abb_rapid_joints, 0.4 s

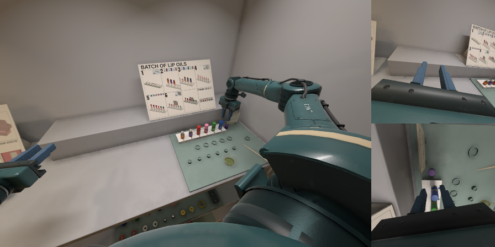R joints 94 72 -109 57 100 -78 77, 439 -621 107, 0 1 -100, -100 6 0, 34. L joints -61 136 33 118 -37 -43 -36, 562 141 245, 86 -50 -14, -50 -86 0, 32. Torso joints 416. Base. Head -37 38. Camera 98 -53 537, 63 -48 -61, -61 -79 0
T_ROB_R: MoveAbsJ [94.1,72.2,-108.9,56.5,99.9,-78.4,76.6], vmax, fine, tool0;
T_ROB_R: g_MoveTo 33.6;
T_ROB_L: MoveAbsJ [-61.2,135.7,33.1,118.1,-36.5,-43.2,-36.0], vmax, fine, tool0;
T_ROB_L: g_MoveTo 31.8;
Set_torso [415.9];
Set_base [0.0,0.0,0.0];
Set_head [-37.4,37.8];

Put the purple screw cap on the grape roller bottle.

T_ROB_R: MoveAbsJ [85.9,68.5,-110.0,46.7,105.6,-72.1,66.8], vmax, fine, tool0;
T_ROB_L: MoveAbsJ [-61.2,135.6,33.1,118.2,-36.5,-43.1,-36.1], vmax, fine, tool0;
Set_base [-0.1,0.0,0.0];
Set_head [-37.3,37.7];
